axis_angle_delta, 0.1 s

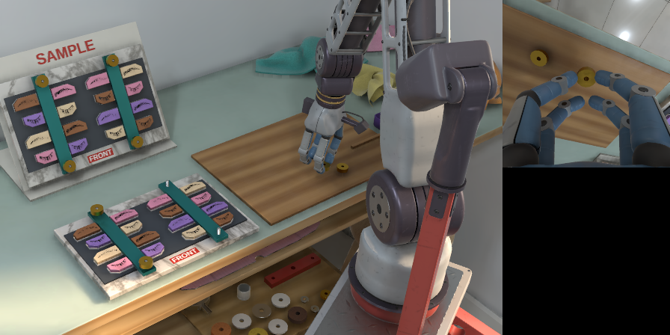R 559 -261 72, 7 -1 -100, 5 100 -1, 21, tips 18 -18 146, 18 19 146, -18 10 144, -18 -10 144. Base. Camera 94 1056 1051, 34 -73 -59, -89 -46 5

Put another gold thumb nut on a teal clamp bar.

position: 1.8 5.4 1.6; rotation: 0.00 0.00 1.00 13.5; gripper: 0.6; thumb: 0.0 0.7 -0.2; index: 0.0 -1.0 -0.3; middle: 0.0 -0.2 0.0; ring: 0.0 0.0 0.0
base: 0.0 0.0 0.0
